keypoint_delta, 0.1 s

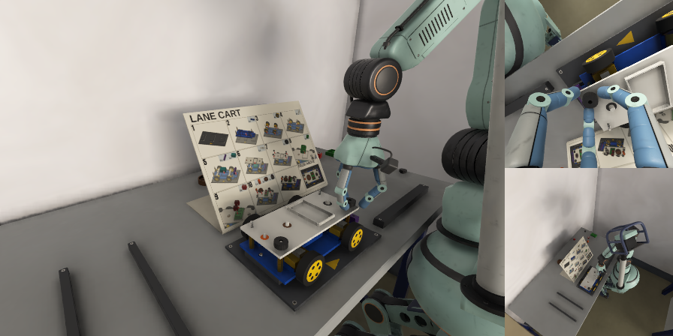R 218 267 483, 0 100 0, -94 0 33, 32, tips 0 -24 147, 21 12 146, -21 12 147. Base. Camera 360, 0 37 93, 100 0 0

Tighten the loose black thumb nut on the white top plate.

R499500501508500527495500473t500500500i500500500m500500500 B500500500
